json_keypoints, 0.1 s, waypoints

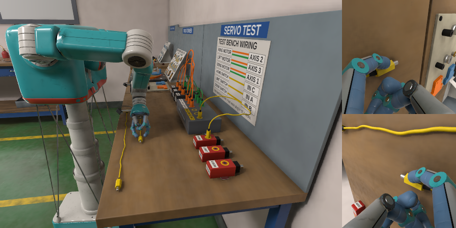R 339 -217 858, 6 -68 -73, 66 58 -48, 0, tips 0 26 79, 25 0 123, 0 25 123, 16 0 91. L 279 375 860, -7 68 -73, -75 45 48, 0, tips 0 -26 79, 25 0 123, 0 -25 123, 15 0 92. Base. Camera 426 -950 1256, 5 92 -39, 100 -5 0
{"right": {"points": [331.1, -135.6, 945.7, 332.1, -222.7, 862.6, 345.2, -211.1, 853.0], "thumb": [0.0, 26.1, 78.6], "index": [24.9, 0.0, 123.0], "middle": [0.0, 24.9, 123.0], "ring": [15.6, 0.0, 91.4]}, "left": {"points": [286.8, 293.8, 948.2, 271.1, 379.4, 865.1, 286.2, 370.5, 855.4], "thumb": [0.0, -26.0, 79.1], "index": [24.6, 0.0, 123.0], "middle": [0.0, -24.9, 122.9], "ring": [14.6, 0.0, 92.4]}, "base": [0.0, 0.0, 0.000]}

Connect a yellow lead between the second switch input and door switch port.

{"right": {"points": [328.9, -136.2, 942.4, 329.8, -222.9, 858.8, 343.6, -210.7, 848.9], "thumb": [0.0, 23.8, 85.2], "index": [24.8, 0.0, 123.1], "middle": [0.0, 25.4, 121.4], "ring": [20.3, 0.0, 81.4]}, "left": {"points": [283.6, 295.8, 944.3, 269.3, 381.6, 861.1, 284.2, 372.4, 851.4], "thumb": [0.0, -23.4, 83.6], "index": [24.9, 0.0, 123.3], "middle": [0.0, -25.0, 122.9], "ring": [18.5, 0.0, 84.7]}, "base": [0.1, 0.0, 0.001]}
